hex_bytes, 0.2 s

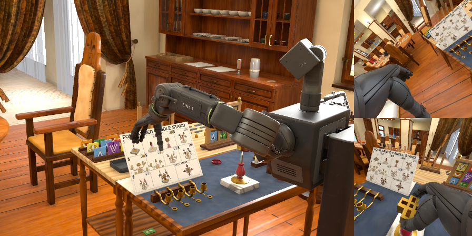R 348 695 1916, -43 84 -34, -62 1 79, 53, tips 12 7 105, 19 72 105, 5 72 105, -8 35 48, -18 34 44. L -72 442 1207, 0 100 0, 71 0 -70, 81, tips 13 10 103, 18 -89 104, 3 -90 105, -11 -90 102, -24 -88 86. Base. Camera 918, 1 28 96, 100 -3 0

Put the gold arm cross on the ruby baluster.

80680D81A7CC7607DE874800800800800800800800800800800800800800800800800800800800800800000800800800800800800800800800800800800800800800800800800
